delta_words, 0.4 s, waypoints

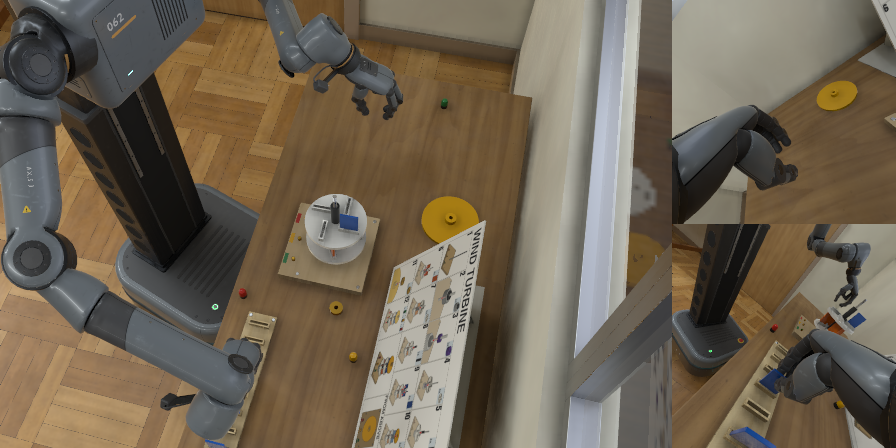R -207 1277 416, 3 99 12, 19 -12 97, 0, tips 17 40 123, 24 55 124, 6 54 124, -13 40 62. L 60 1182 951, 3 100 -1, -99 3 10, 28, tips 16 -24 124, 26 -69 124, 6 -69 124, -13 -40 66. Base. Camera 1337, -2 87 49, 100 2 0

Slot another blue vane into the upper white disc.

R up 5 tipaway 0 open 1t505530484i499484492m500485491r500500496 L right 0 open 1t500499500i500499500r500500500 B500500500
